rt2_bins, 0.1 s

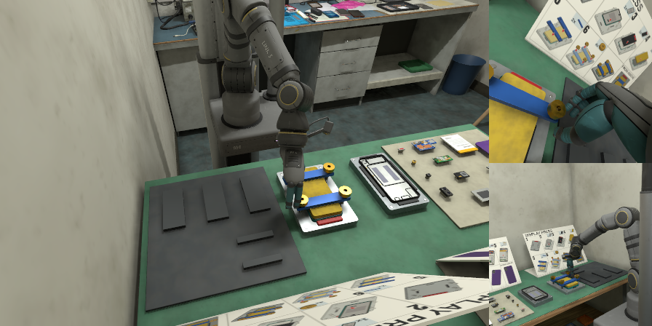R 528 18 858, 0 0 -100, 93 -37 0, 29, tips 13 19 104, 18 61 105, 3 60 105. Base. Camera 921 -167 1337, -74 14 -66, 22 97 -4

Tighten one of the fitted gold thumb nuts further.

0 132 138 128 128 128 128 155 128 128 128 128 128 128 128 128 128 128 128 128
